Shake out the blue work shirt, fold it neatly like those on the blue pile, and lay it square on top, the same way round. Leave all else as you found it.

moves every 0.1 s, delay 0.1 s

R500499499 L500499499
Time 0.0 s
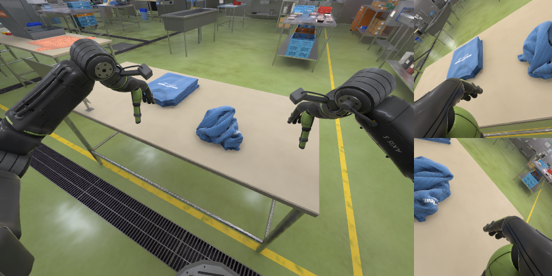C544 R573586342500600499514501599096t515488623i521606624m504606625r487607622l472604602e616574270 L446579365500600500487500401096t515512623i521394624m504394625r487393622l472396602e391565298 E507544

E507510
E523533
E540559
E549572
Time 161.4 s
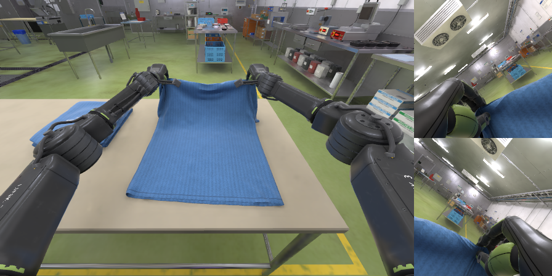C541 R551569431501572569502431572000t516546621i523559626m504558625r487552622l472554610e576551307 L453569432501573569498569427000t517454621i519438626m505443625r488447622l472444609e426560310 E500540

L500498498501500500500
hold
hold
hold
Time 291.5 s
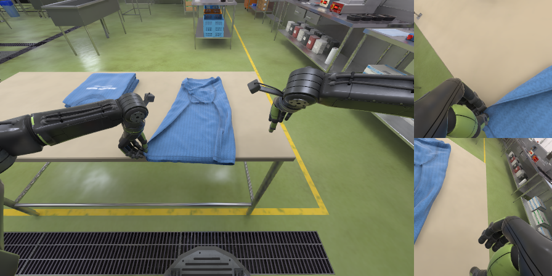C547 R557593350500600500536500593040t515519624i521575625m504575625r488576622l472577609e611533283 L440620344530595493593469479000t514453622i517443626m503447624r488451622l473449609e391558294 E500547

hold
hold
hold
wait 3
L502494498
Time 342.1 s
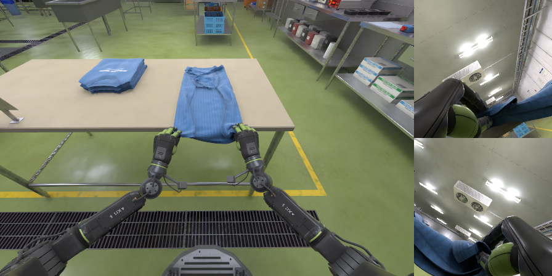C547 R529615364476531592492405530000t516547621i518561626m504559626r488549620l472553609e588622252 L471613359526531591491595470002t516460624i521443627m503444626r487450622l472448609e401617256 E500547

L500494496501500500500t499517500i499487498m501487498r501487500l499484500
L499497493502500499500t499510501i499493499m500493500r500495499l501495499
L498499486503500499500t500516500i500486499m500486500r500484500l500488499
L497499481504500499500t500505500i500496500m500495500r500492499l501493500
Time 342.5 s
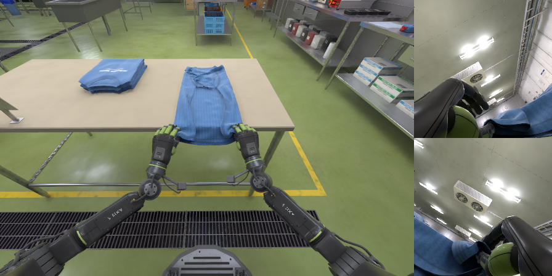C547 R529615364476531592492405530000t516547621i518561626m504559626r488549620l472553609e588622252 L471612356526529592492596472025t515473624i521433625m504433625r488437622l472434609e401616256 E500547

L497500484505500499500t500513500i500487501m500487500r500485500l500485500
L498502492505500499500t500504500i500496500m500496500r500494500l501494500
L500506498504500499500t500513500i500486500m500487500r500487500l500486499
R500500500 L501510501504500498500t500503500i500497500m500497500r500496500l500496500
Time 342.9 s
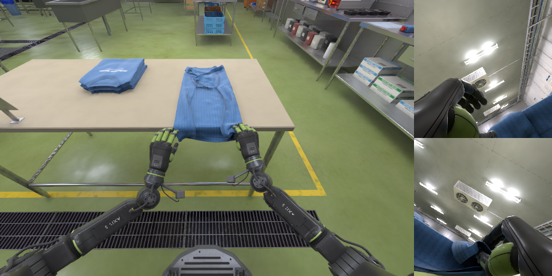C547 R529615364476531592492405530000t516547621i518561626m504559626r488549620l472553609e588622252 L470612351527522594494598479046t515484624i521423625m504423625r488423622l472421610e399616252 E500547

L501513503505500498500t500514500i500486500m500486500r500486500l501491499
L500516505505500499500t500504500i500497500m500496500r500496500l500497500
L500515506503500499500t500512500i500488500m500488500r500488500l500491498
L501511505502500500500l500494498
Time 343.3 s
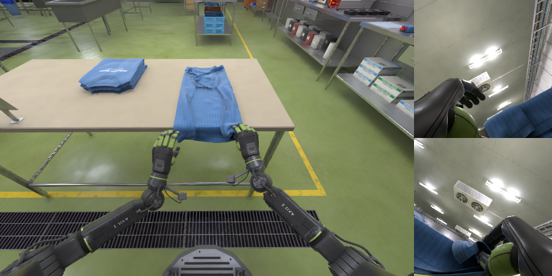C547 R529615364476531592492405530000t516547621i518561626m504559626r488549620l472553609e588622252 L470619353527515595496599485068t515494625i521412626m504412625r488412622l472411609e401617254 E500547

L501505503501500500500l500493497
L500501501
hold
hold
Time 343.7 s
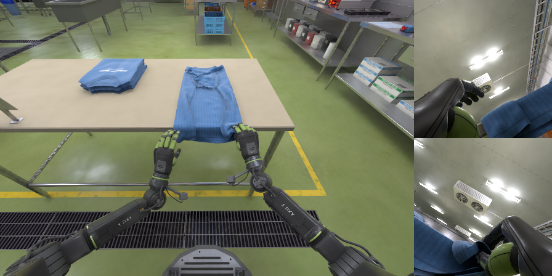C547 R529615364476531592492405530000t516547621i518561626m504559626r488549620l472553609e588622252 L470621354527514595496599487083t515502625i521404626m504404625r488404622l473406607e403618256 E500547

L500499499
Ll499497499
hold
hold
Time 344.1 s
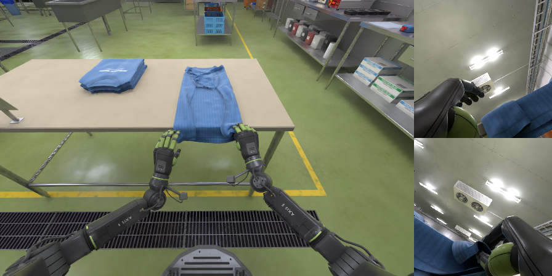C547 R529615364476531592492405530000t516547621i518561626m504559626r488549620l472553609e588622252 L470621354527514595496599487083t515502625i521404626m504404625r488404622l473405607e403618256 E500547

hold
hold
hold
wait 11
L500502501502500500500t500503500i500498500m500497500r500497499l500498499
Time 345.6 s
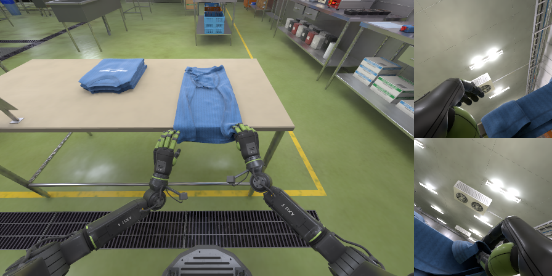C547 R529615364476531592492405530000t516547621i518561626m504559626r488549620l472553609e588622252 L470621354527514595496599487083t515502625i521404626m504404625r488404622l472403606e403618256 E500547

L501505504504500499500t500506500i500494500m500493500r500493499l500495497
L501508507506500498500t500506499i500496500m500493500r500493500
L502509508507500498500t501505499i500495499m500494500r500494500l500494497
L503507509506500499500t501504499i500495499m500495500r500495500l499494497
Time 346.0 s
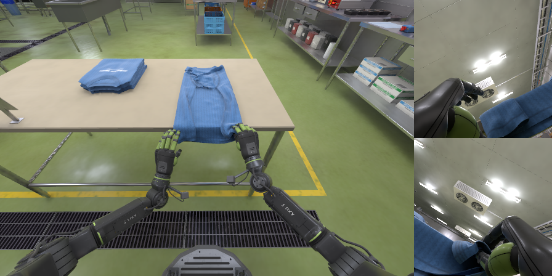C547 R529615364476531592492405530000t516547621i518561626m504559626r488549620l472553609e588622252 L470623356527507596498600494095t515509624i521399626m504398625r488397622l473402605e406619259 E500547

L502504509505500499500t500503499
L502502510503500499500
L502501511
L502499512
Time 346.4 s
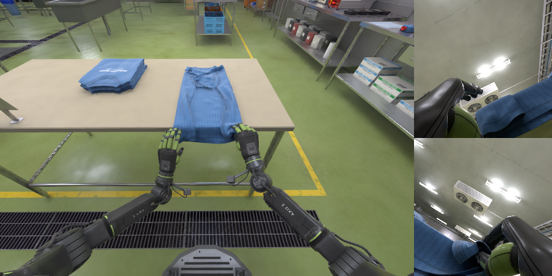C547 R529615364476531592492405530000t516547621i518561626m504559626r488549620l472553609e588622252 L471625361527500596500600500096t515512623i521396625m504394625r487393621l472396602e412620264 E500547

L502500512
L502500512
L502499512
L501499513
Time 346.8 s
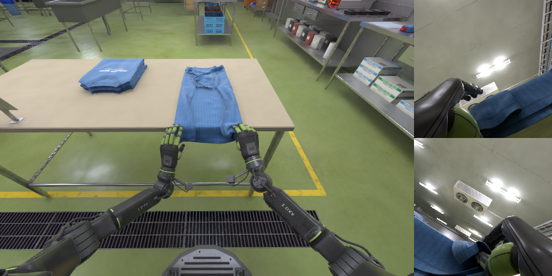C547 R529615364476531592492405530000t516547621i518561626m504559626r488549620l472553609e588622252 L472625366527500596500600500096t515512623i521396625m504394625r487393621l472396602e415619268 E500547

L500499514
L501498513
L501497512t500498501i500501500m500502500r500502500l500501501
L500496508
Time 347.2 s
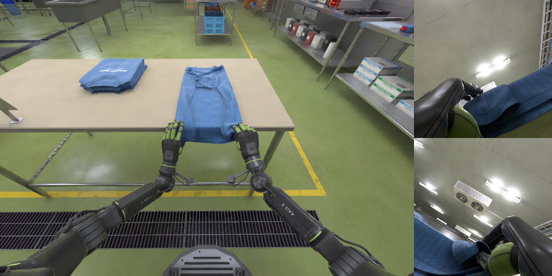C547 R529615364476531592492405530000t516547621i518561626m504559626r488549620l472553609e588622252 L473625373527500596500600500096t515512623i521396625m504394625r487393621l472396602e418618273 E500547

L500493504t500495501i500503500m500505500r500505500l500503502
L500490500m501500500r500506500
L499488497t500488502i500501500m500502500l501504502
L499491493t500477503i500506501m500505501r500504500
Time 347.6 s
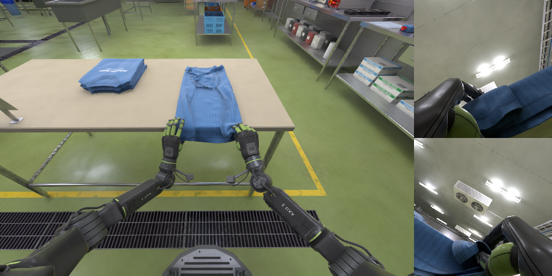C547 R529615364476531592492405530000t516547621i518561626m504559626r488549620l472553609e588622252 L473622374527500596500600500092t515507624i521403627m504397625r488399621l472399604e419617274 E500547

L499494489t501475502i500507501m500507500l500502501
L499495486t500502499i500499498m500504500r500505500l500503501
L499494486i501496497m500508500r500505500l500505502
L498494486t499512498m500504500r500505500l500505502
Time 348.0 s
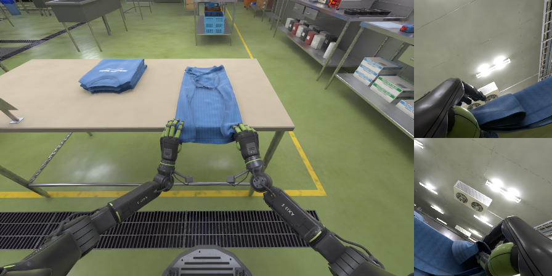C547 R529615364476531592492405530000t516547621i518561626m504559626r488549620l472553609e588622252 L472620370527501596500600499069t515491626i521411628m504403626r488404621l473405607e415618271 E500547

L499493487t500497499i500504499m500509500r500510500l499506501
L499493489t500499500i500499500m500500499r500505500l499500500
L499492490499500500500t501489500i500505500m500503499r500504500l499500500
L499491492497500501500t500494500i500508500m500509500r500505500l500506499e492501489
